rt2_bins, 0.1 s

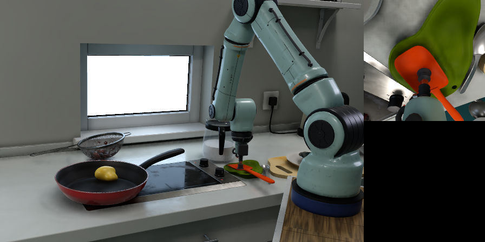R 528 -363 13, -6 7 -100, -93 -36 3, 0. Camera 318 1025 497, 29 -93 -23, -95 -30 5

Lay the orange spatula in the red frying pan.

0 127 129 136 128 128 128 255
